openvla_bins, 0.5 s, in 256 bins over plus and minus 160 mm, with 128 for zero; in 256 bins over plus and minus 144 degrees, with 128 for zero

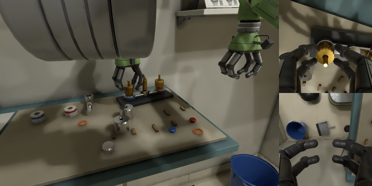R 344 -55 587, 3 91 40, -97 13 -21, 26, tips 19 -21 131, 18 21 131, -18 21 130, -18 -21 130. L -43 -24 684, 3 91 40, 85 -24 47, 37, tips 18 26 147, 18 -26 147, -18 -26 147, -18 27 147. Base. Camera 336, -3 -91 -41

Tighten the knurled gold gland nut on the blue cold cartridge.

128 128 128 128 128 128 53 128 128 128 128 128 128 128 128 128 128 128 128 127 128 128 128 129 128 44 128 123 128 128 135 128 128 133 128 128 121 128 128 128 128
